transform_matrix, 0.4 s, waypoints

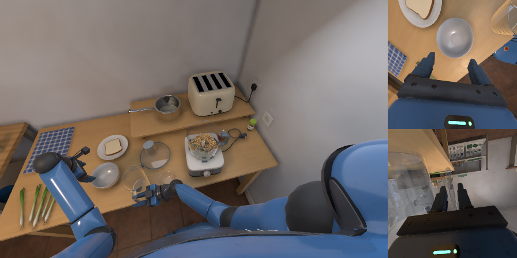R 353 220 81, 2 95 -30, -100 1 -3, 27. L 504 406 213, 25 0 -97, -84 -50 -21, 81. Base. Camera 103 -18 915, 59 -15 -79, -25 -97 0
right matrix: 0.029 -0.999 0.021 0.353 -0.297 0.011 0.955 0.220 -0.954 -0.034 -0.296 0.081; gripper: 0.027
left matrix: 0.479 -0.842 0.249 0.504 -0.869 -0.495 -0.004 0.406 0.127 -0.215 -0.968 0.213; gripper: 0.081
base: 0.000 0.000 0.000

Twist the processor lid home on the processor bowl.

right matrix: 0.029 -0.999 0.021 0.353 -0.297 0.011 0.955 0.216 -0.954 -0.034 -0.296 0.082; gripper: 0.028
left matrix: 0.479 -0.842 0.250 0.504 -0.869 -0.495 -0.003 0.406 0.127 -0.215 -0.968 0.213
